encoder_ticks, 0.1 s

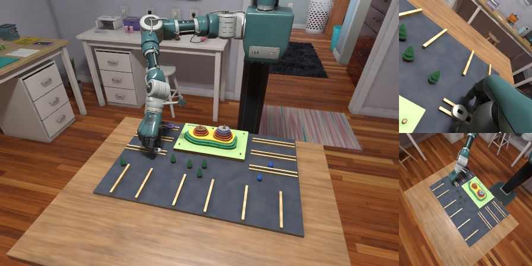R joints 95 66 -121 93 59 -35 52, 590 -355 35, 0 0 -100, 100 -7 0, 23, tips 15 20 124, 15 73 125, 6 44 74, -10 40 66, -21 39 60. Torso joints 617. Camera 1282 -30 667, -78 -17 -60, -21 98 0
3133,2799,675,3106,2718,1647,2638,23,15,20,124,15,73,125,6,44,74,-10,40,66,-21,39,60,617

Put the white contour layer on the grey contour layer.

3125,2795,676,3101,2710,1653,2645,23,15,21,124,15,72,125,6,44,74,-10,40,66,-21,39,60,617
